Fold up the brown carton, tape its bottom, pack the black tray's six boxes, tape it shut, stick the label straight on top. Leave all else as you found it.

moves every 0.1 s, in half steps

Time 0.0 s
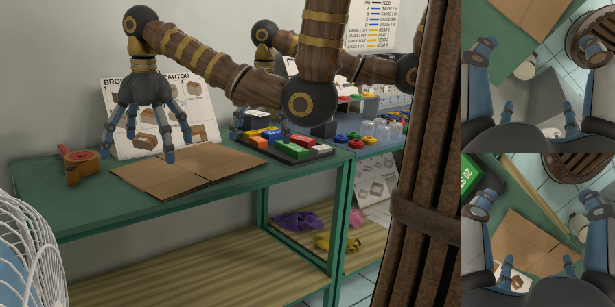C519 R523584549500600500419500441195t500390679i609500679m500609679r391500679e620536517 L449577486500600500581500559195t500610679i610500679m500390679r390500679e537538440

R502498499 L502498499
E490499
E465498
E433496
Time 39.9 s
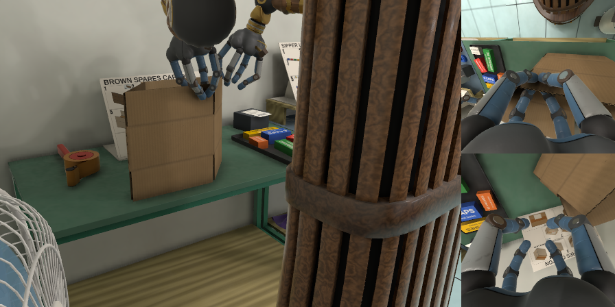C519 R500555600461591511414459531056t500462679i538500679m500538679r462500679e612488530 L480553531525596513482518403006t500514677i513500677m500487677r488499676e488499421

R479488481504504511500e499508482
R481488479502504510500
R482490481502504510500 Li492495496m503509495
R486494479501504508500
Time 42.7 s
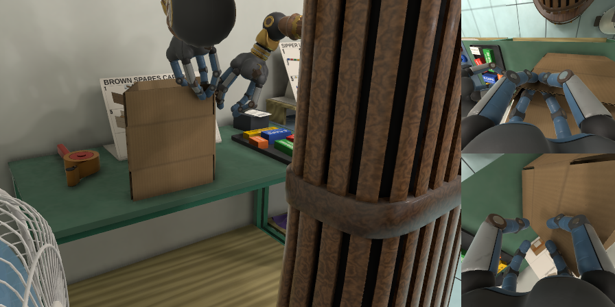C519 R497570567450587501434461564056t500462679i538500679m499538679r462500679e604498491 L480553531525596513482518403007t500514678i513500677m500487677r488499677e487499422

R487500487494504501500e472506487
R485498490493504502500e470504489
R483496492495504503500m501500500e472504490
R484494495496504502500e473504492
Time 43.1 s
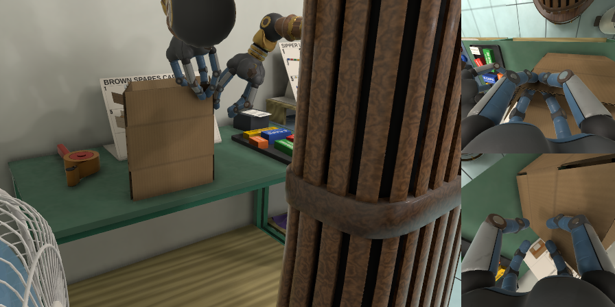C519 R495570565449586499436463567056t500462679i537499679m500538679r462500679e599499488 L480553531525596513482518403007t500514678i513500677m500487677r488499677e487500422

R484494497496504502500e471504495 Lr502503499
R482492501496504502500e470502496
R482490501e471502497
R480488502499502502500i502502501e472502500
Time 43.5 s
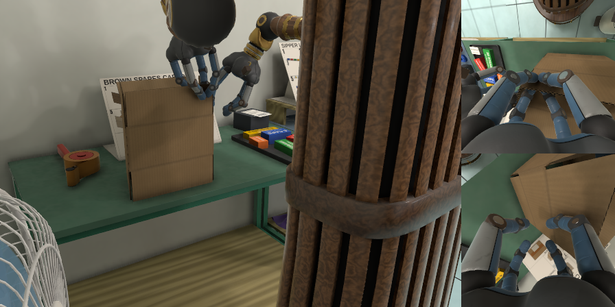C519 R490569566447585498438464570056t500462679i537499679m500538679r462500679e593499487 L480553531525596513482518403007t500514678i513500677m500487677r487499677e487499422

R482488503499500502500e473502502
R481488505499498502500e473502504
R479488507500498503500e474502507
R482488506502496501500e475500508
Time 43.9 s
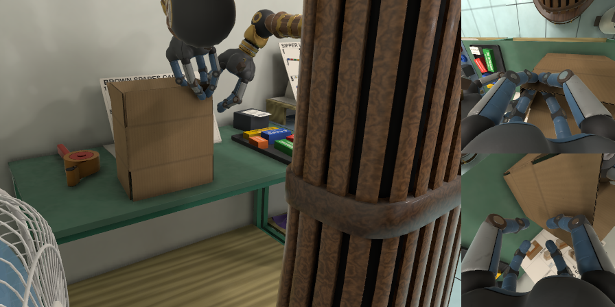C519 R486566567446584497439463570056t500462679i537500679m500538679r462500679e588500487 L480553531525596513482518403007t500514678i513500677m500487677r487499677e487500422

R484486507503494500500e475500508
R482484509503494500500i502502500e476500511
R484486510503494500500e479500514
R484486513506494499500e480500515
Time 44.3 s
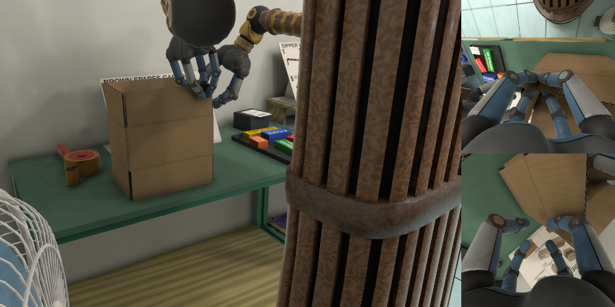C519 R482563570446584496435461566056t500462679i537500679m500538679r462500679e583500489 L480553531525596513482518403007t500514678i513500677m500487677r487499677e487499421

R487484516506494499500e479500517
R490486515504494498500
R493486518504494498500i503501500
R495486519507492498500i502500500
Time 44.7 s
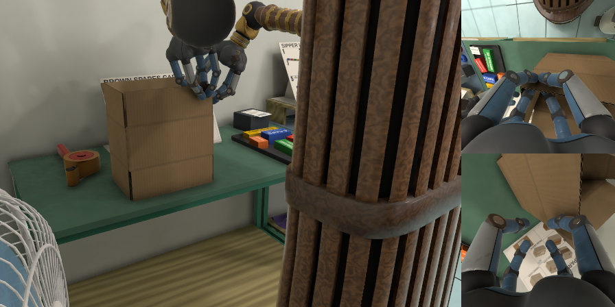C519 R480560574447585496432460561056t500462679i538501679m500538679r462500679e580500493 L480553531525596513482518403007t500514677i513500677m500487677r487499677e488500421

R498486519507494498500
R499488520505494497500i499499500
R502488522505494497500
R505488522505494497500i498499500 Lt501497498i493496496
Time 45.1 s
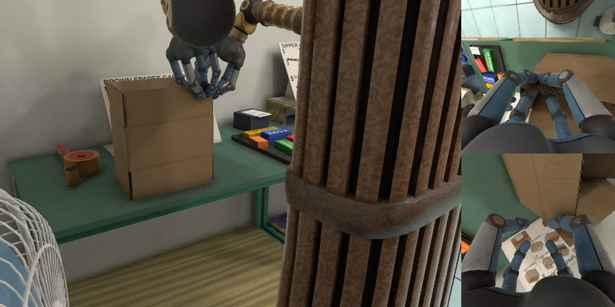C519 R480558578449586497428459556056t500462679i539501679m500538679r462500679e577499496 L480553531525596513482518403007t500514677i513500677m500487677r487499677e488500421

R508490522505494497500e496498525
R510490523505494497500
R516490528507492495500 Lt501496498i491496495m503507496r503503498
R519490531508492493500 Lt501496498i490496494m503508495r504503498
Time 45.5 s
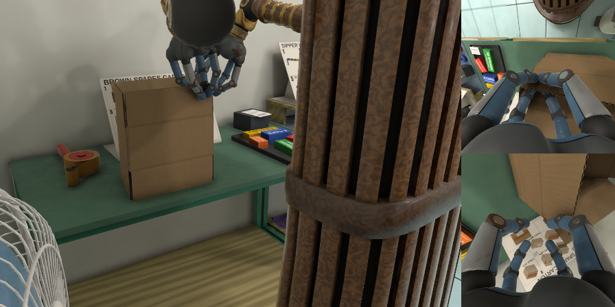C519 R481556584451587498424458550056t500462679i538500679m500538679r462500679e576499500 L480553531525596513482518403007t500514677i513500677m500487677r487499677e488500421

R517492527507494495500 Lt501496498
R514494521505494494500e504496527 Lt501496498i491496495
R517496521505494494500e506496528 Lt501495498m504508496r505503498
R522496523505494494500e507496526 Lt501495498
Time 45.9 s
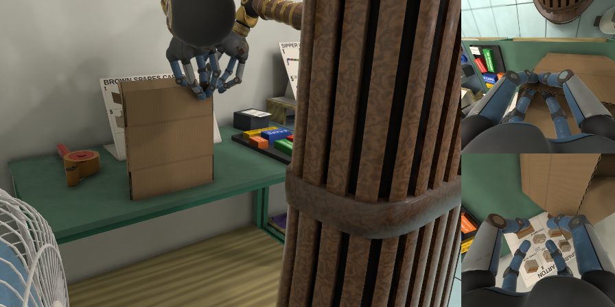C519 R485555590455589500420460545056t500462679i538500679m500538679r462500679e577498504 L480553531525596513482518403006t500513677i512500677m499487677r487499677e488500421

R522496520505494494500e507496523 Lt501496498i492496495
R522498518505496494500e507496521 Lm504507496r504503498
R522498515502496494500e506496518 Lt501497498i494496496m503506497r502503499
R522498515502496494500e507496521 Lt501497498i495496497m503505497
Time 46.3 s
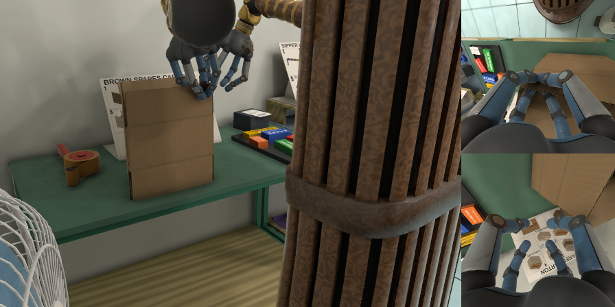C519 R490555594459591501417462541056t500462679i538500679m500538679r462500679e579498508 L480553531525596513482518403007t500513678i513500677m499487677r487499677e488499421

R522498515504496495500e508498519 Lt501498498r501503499
R523500513504496495500e509498518 Lt501497498i494496496r502503499
R524500512502496494500e509496518 Lt501496498i491496495m503507496r503503498
R524500512502496494500e509496518 Lt501495497i489496494m504509495r506503497
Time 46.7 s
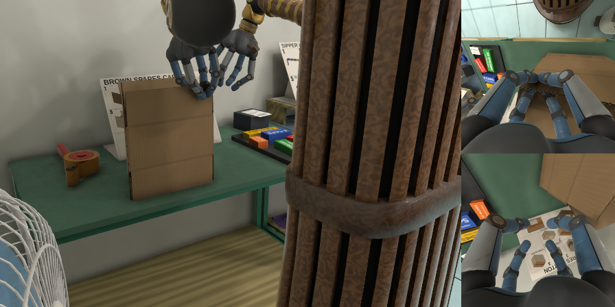C519 R495556598462592502414464537056t500462679i538500679m500538679r462500679e581497511 L480553531525596513482518403007t500514677i513500677m499487677r487499677e488500421

R522500510502496494500e509496518 Lt501494497i488496493m504510494r508503496
R521500509502498494500e509496518 Lt501494497
R521500509502498494500e509496515 Lt501494497i490496494m504510495r507503496
R521502506502496494500e509498515 Lt501495497m504509495
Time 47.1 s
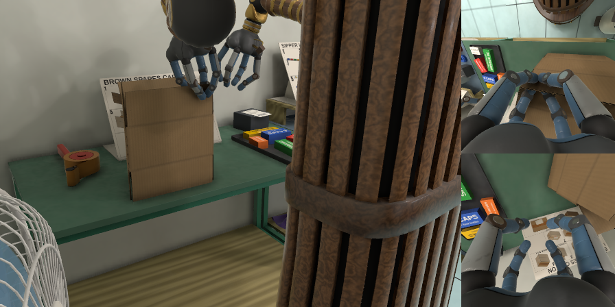C519 R500556601467594503412468534056t500462679i538500679m500538679r462500679e582497513 L480553531525596513482518403006t500513677i512500677m499487677r487499677e488499421

R519502505e510498513 Lt501495497i491496495m504508496r506503497
R519500505501498496500e508496512
R517500504501498496500e507496513
R515502504501498496500e508498512
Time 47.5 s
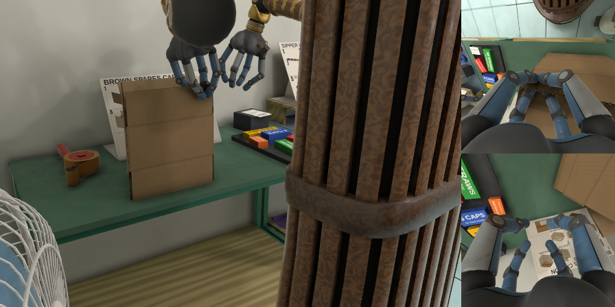C519 R504557602469595503410470532056t500462679i538500679m500538679r462500679e584497514 L480553531525596513482518403006t500513677i512500677m499487677r487499677e488499421

R515500504e508498512
R513500503501498498500e507496511 Lt501496498i492496495r505503497
R512500502503498497500e505496509
R508500499
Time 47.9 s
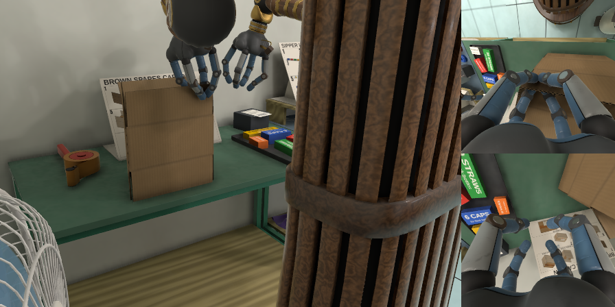C519 R507557604471596503409472531056t500462679i538500679m500538679r462500679e586496515 L480553531525596513482518403006t500513677i512500677m499487677r487499677e488499421

R508500499500500497500
R508500499
R506498499
R504498498
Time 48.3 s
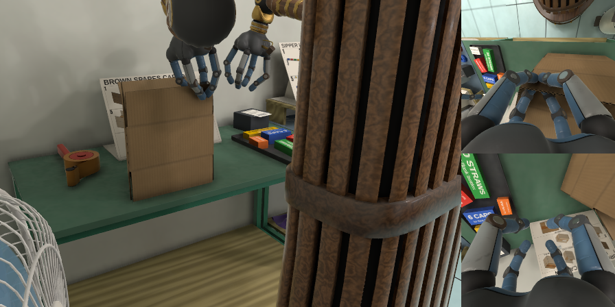C519 R509558604473596503409473531056t500462679i538500679m500538679r462500679e586496515 L480553531525596513482518403006t500513677i512500677m499487677r487500677e488499421

hold
hold
R499486492500496497500 Lt501496498i493496496m503506497r504502498
R497470488498494496500 Lt500498499i497498498m501503498r502501499
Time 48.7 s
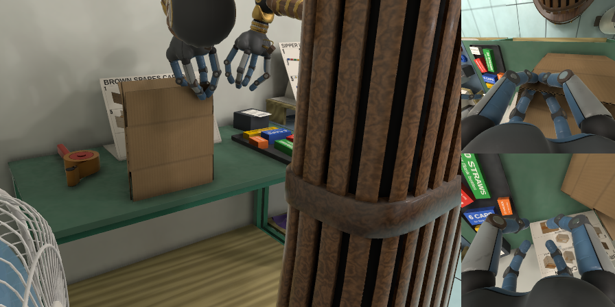C519 R510558604473596503408474530056t500462679i538500679m500538679r462500679e586496515 L480553531525596513482518403006t500513677i512500677m499487677r487499677e488499421

R494446482497492495500 L500494497t500501500i501500500m500499500r499500500
R493426477495490493500 L498484496i501500500m500499500r499500500
R491418470494490495500e508490537 L495460493t500502500i502500500m501498500r498500500
R487424462492490494500e508488537 L488438490t500502500i502499500m501498500r498501500
